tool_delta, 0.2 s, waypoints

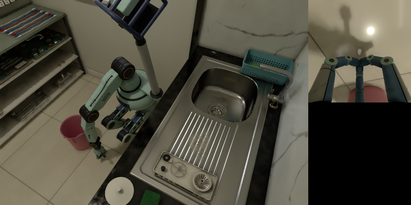R -482 1677 790, 0 100 1, -97 0 -24, 0, tips 0 -9 132, 7 3 132, -5 3 133. Base. Camera 1714, -1 77 64, 100 1 0

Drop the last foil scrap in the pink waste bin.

R500500506500500500524t500487502i511507501m487508500 B500500500
